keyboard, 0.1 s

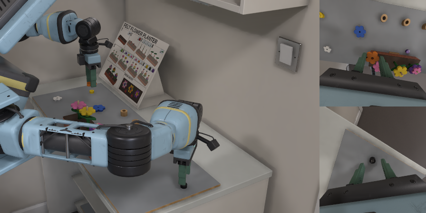R 85 732 1027, 0 100 0, -28 0 -96, 48. L -252 614 1461, 0 100 0, 45 1 -89, 37. Base. Camera 784, 1 44 90, 100 -1 0

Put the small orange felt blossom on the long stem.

L> r1 s21 q1 x4
